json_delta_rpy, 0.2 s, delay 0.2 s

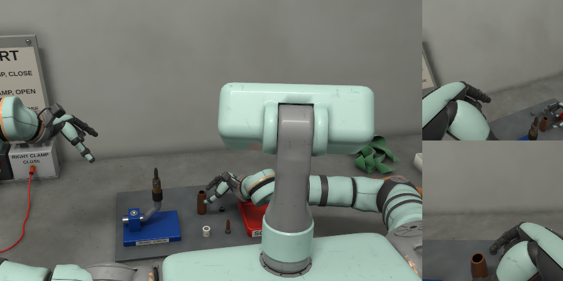R 552 24 74, 21 71 -67, 96 -28 0, 29, tips 13 11 104, 13 68 106, 6 37 62. L 465 285 301, -1 -67 -74, -100 1 1, 61, tips 13 11 103, 13 -89 104, 5 -37 62. Base. Camera -357 172 805, 84 -14 -52, -16 -99 1

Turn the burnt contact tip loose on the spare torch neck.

{"right": {"position": {"x": -9.0, "y": 21.1, "z": 34.0}, "rotation": {"roll": 0.4, "pitch": 0.1, "yaw": 4.6}}}
